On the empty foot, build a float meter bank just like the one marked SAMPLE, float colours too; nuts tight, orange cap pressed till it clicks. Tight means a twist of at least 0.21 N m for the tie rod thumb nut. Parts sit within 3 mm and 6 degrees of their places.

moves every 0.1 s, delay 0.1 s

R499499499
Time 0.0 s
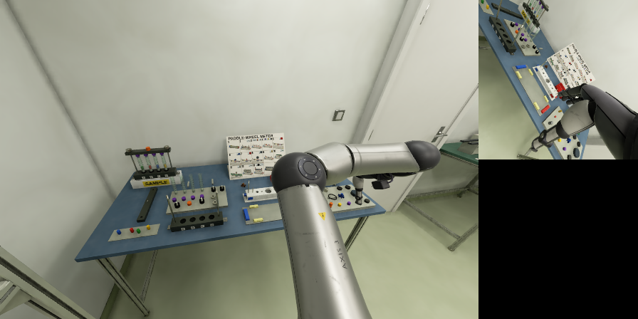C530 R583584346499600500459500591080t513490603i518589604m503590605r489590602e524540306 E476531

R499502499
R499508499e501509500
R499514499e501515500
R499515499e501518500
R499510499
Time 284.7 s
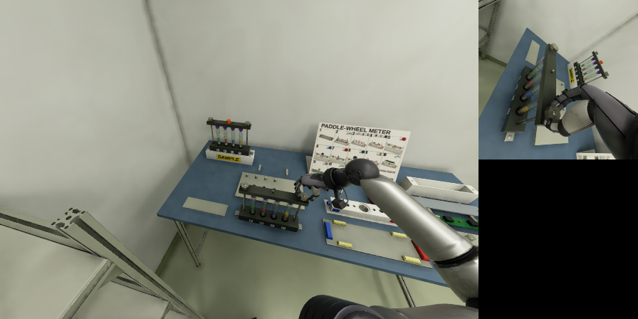C540 R556611337499600500430500571022t513522604i519556605m504557605r492534553e602583255 E476540

Rt502524491i499487496r500500498
Rt502525491m500487495r500500498
Rr500500498
Rt502526491r500500498
R499499500500502500500t502527489i498486495m500486494r500501498
R499499500500507500500
R499499500500513500500t502527490r500501499
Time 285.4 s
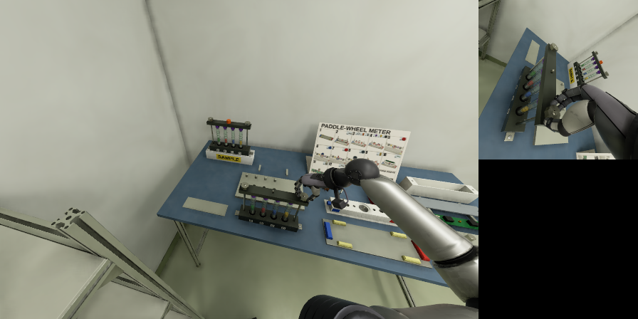C540 R556611337499600500431499572021t513522604i521555605m504557605r492534549e602583255 E476540

R499499500500517500500r500501499
R499499500500518500500
R499499500500518500500
R500499500500518500500t506528489i496486495m500485494r499501499
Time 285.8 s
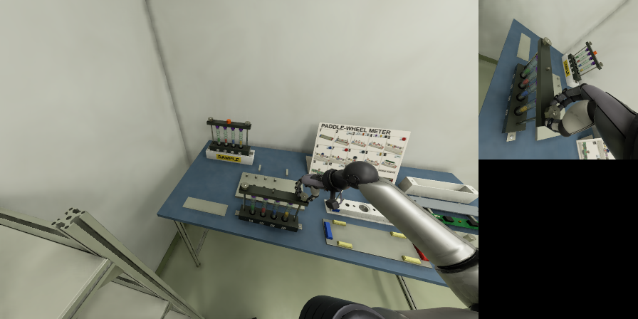C540 R556611336499600500445500584021t510522604i522555605m504557605r492535547e602582253 E476540

R500499501500518500500t508530487i496485495m500484493
R500499501500518500500
R500499501500519500500t510530487
R501499501500518499500t512530487
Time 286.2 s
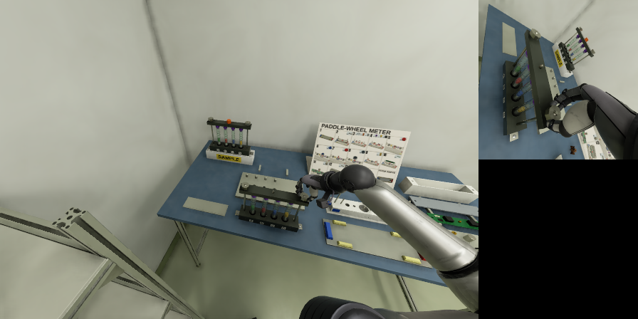C539 R556611336498600500463500593020t507523604i521554605m505557605r491536547e602582252 E476540

R501499501500514499500
R500500500500498500500
Rt515531487m500483493
hold
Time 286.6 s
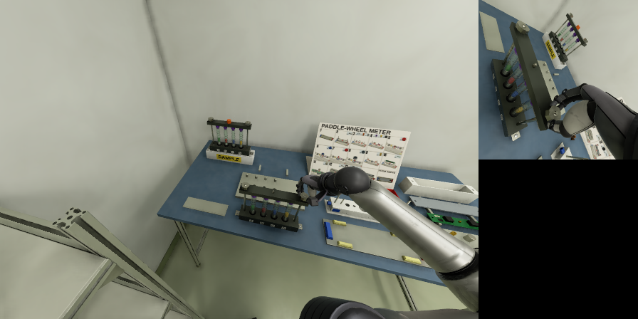C540 R555611336499600500472500596020t506523604i521554605m505557605r491536547e602581252 E476540

hold
hold
R499500500500505500500t514531486i496485494
R499499500500509500500
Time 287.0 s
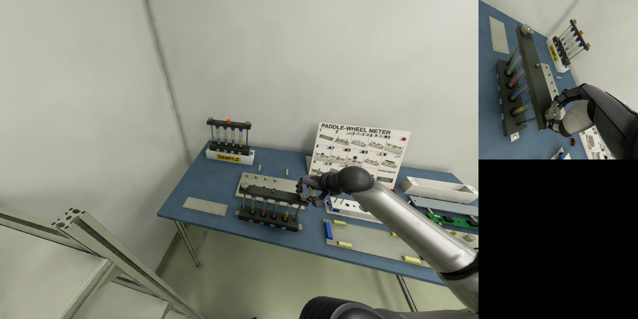C540 R555611336498600500468499595020t508522604i521554605m506557605r491536547e602581252 E476540

R499499500500512500500
R499500500500500500500t516532486
hold
hold
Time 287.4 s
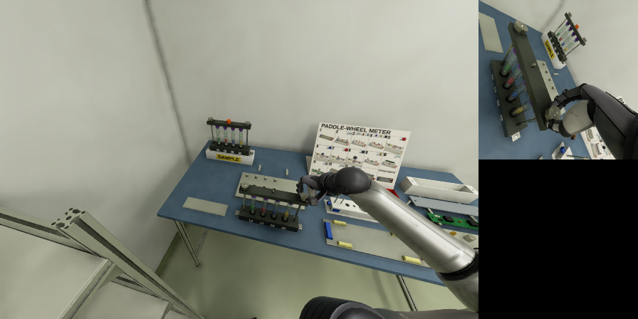C540 R555611336498600500474499596021t509522604i520555605m506557605r491536547e602581252 E476540

hold
hold
Rt507530486
R501499499500503500500t492519491i499488496
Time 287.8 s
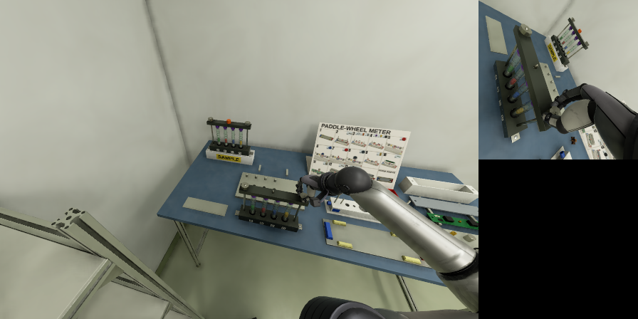C540 R555611336498600501471499596000t526542598i518551604m505554605r491536547e602581252 E476540

R500498496500506500500t492505499i500488496m499486494
R499498495500509500500i500488496m499487495
R499498495500511500500t492505498i499487495m499486494
R500499495500512500500t492507497i498486495m499484493
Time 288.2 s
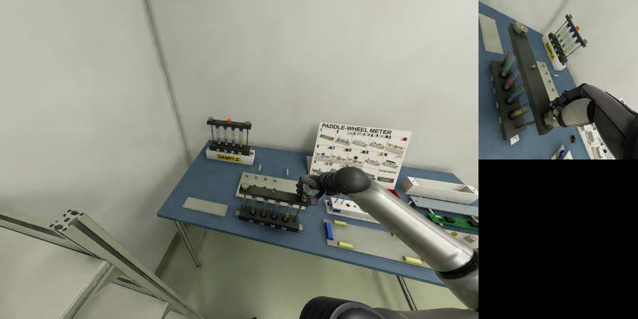C540 R555611337498600501477499597000t525547596i519549604m505552604r491536547e602581253 E476540

R500499495500513500500
R500498497500500500500t492508497m500484493
Rt492508496i499486494
Rt493509495m502484492
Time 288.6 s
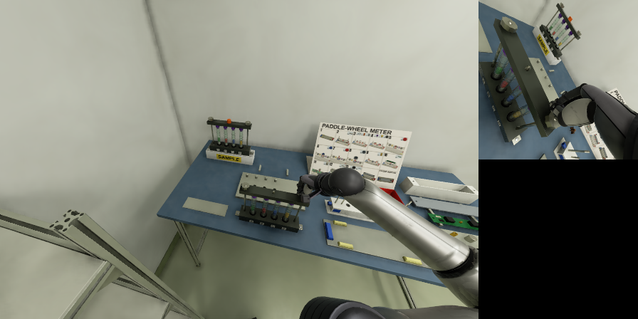C540 R554611337497600501485499599000t524547597i518547604m503550605r491536547e602581253 E476540

Ri499486494m501484492
Ri499485494
Rt492510495m496485493
R498498492500502500500m496485493
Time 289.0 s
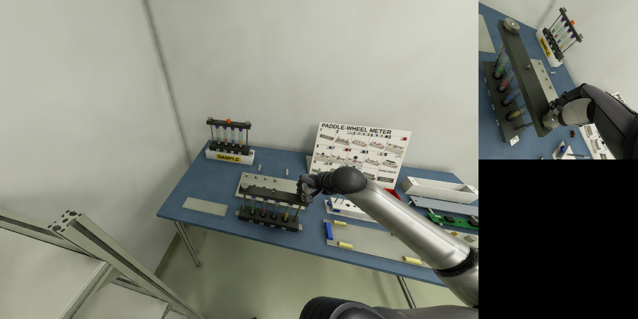C540 R554611337497600501482499598000t525547597i519547605m509548604r491536547e602581253 E476540

R499498489500507499500t491511494i496485494
R499498488500509499500t491512494m498483492
Ri498485493
R503499490499504500500t494510494m503481490
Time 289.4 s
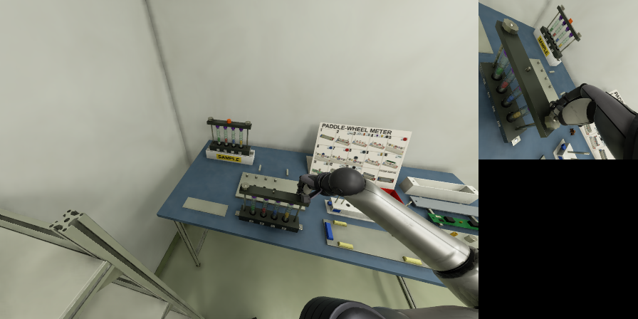C540 R554610336498600502488498599000t522549597i514548605m503551607r491536547e603580252 E476540

hold
Rt494509494
hold
R500498495501500500500
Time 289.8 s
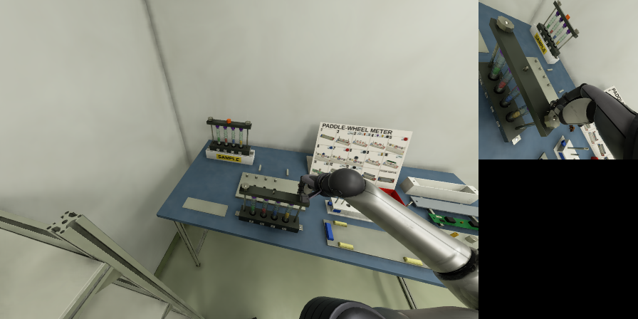C540 R554610336498600502490498600000t523549597i516549605m505551607r491536547e602580252 E476540

hold
R500498495
hold
Rt495508495
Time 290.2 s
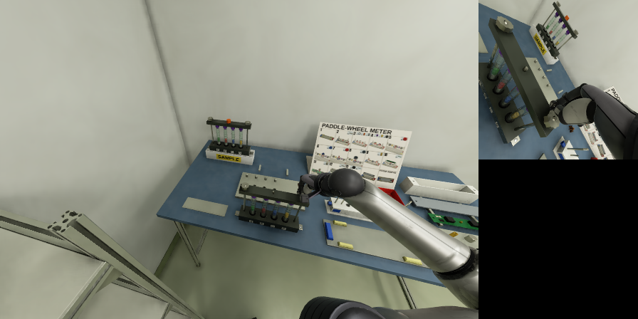C540 R554610337497600503490497599000t524549597i516548605m505550607r491536547e602581253 E476540

R500498492499499500500t494504497i501486494m499486492r501500501
R501499490498497499500t493485505i502499499m500500497r501499504
R501499489t490467508i502514500m500511499r500499506
Rt490464507i501519500m500513498r500497506
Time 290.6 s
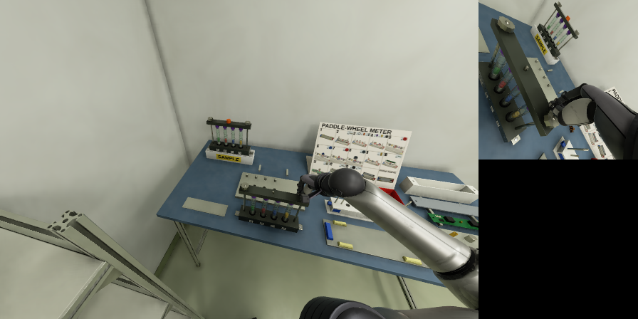C540 R554610336498600502488498599000t525544598i519550605m506554606r492536549e602581252 E476540

R501500494t489465506i501516500m499515499r500499505
Rt489473501i500510500m499512499r500499503
Rt495492500i500504500m499506500
R498500501500499500500t499500500m500499500
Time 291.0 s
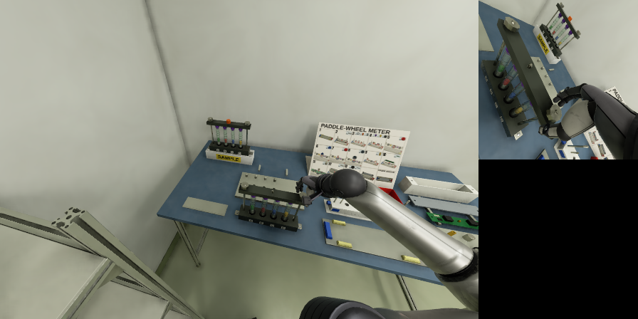C540 R554610335498600501488499599052t511506604i520568605m505572605r492534555e602581253 E476540

R498499500500487500500t501504500
R499500499500469500500t501503500
R499500499500452499500
R499499500500443499500
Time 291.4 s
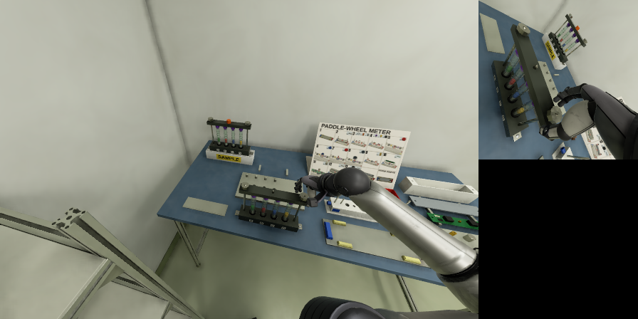C539 R555610335498600500461500592047t512509605i520569605m505569605r491533555e602582252 E476540

R499499501501440500500
R499499501501440500500
R498499501501451501500
R498498500501470500500
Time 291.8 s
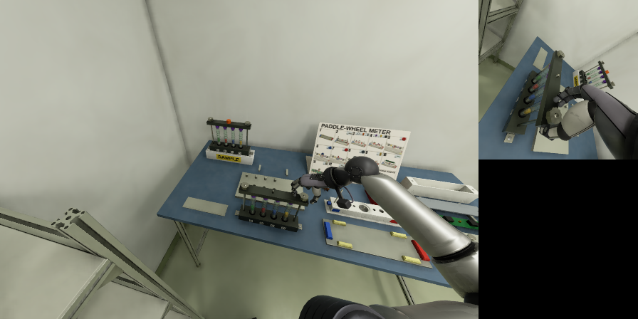C540 R554610336499600499413499549046t512510605i520569605m505569605r491533555e601581259 E476540

R498498500501487500500
hold
hold
R499500500
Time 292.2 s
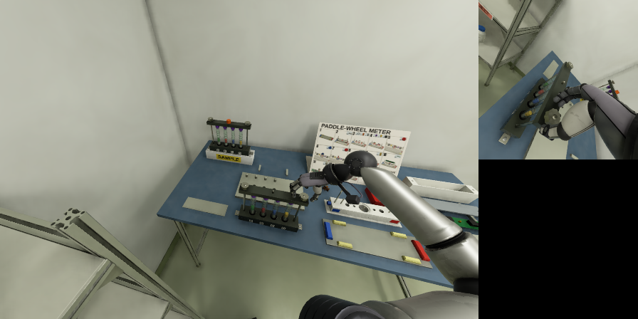C540 R554610336499600500408499538046t512510605i520569605m505569605r491533555e601581261 E476540

Rt500505500i500495500m500495500
R502501502499500499500
R503501503i500495500m500495500
R503501503499500499500t500504500i500495500m500495500
Rt500504500i500495500m500495500
